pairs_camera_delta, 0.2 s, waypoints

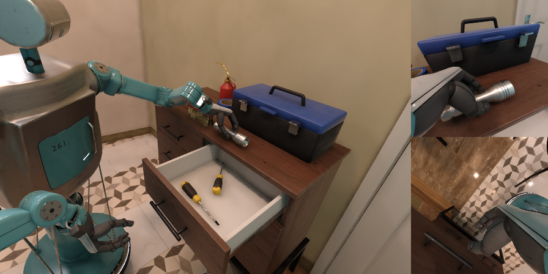R -219 263 598, 75 7 66, -32 90 28, 34, tips 15 22 124, 21 71 125, 4 71 125. L 102 -14 857, 34 93 8, -76 33 -56, 22, tips 15 -27 124, 21 -66 125, 4 -62 125. Camera 602, 6 -85 -52

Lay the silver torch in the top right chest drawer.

R: position x=+0 y=+0 z=+0 grip=-1 thumb thumb_x=+0 thumb_y=+0 thumb_z=+0 index index_x=+0 index_y=+0 index_z=+0 middle middle_x=+1 middle_y=+0 middle_z=+0 | L: position x=-3 y=-2 z=-30 rotation rx=+0.5 ry=+1.9 rz=+0.8 grip=-15 thumb thumb_x=+2 thumb_y=-19 thumb_z=-5 index index_x=+0 index_y=+13 index_z=-4 middle middle_x=+0 middle_y=+8 middle_z=-3
